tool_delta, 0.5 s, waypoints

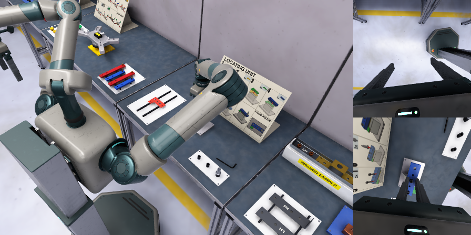R 119 942 937, 0 100 0, -67 0 -75, 22. L -789 754 991, 0 100 0, 78 0 -63, 128. Base. Camera 1069, 0 73 68, 100 0 0

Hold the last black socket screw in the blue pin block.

R502498497500500357500 L500501499500500500500 B500500500
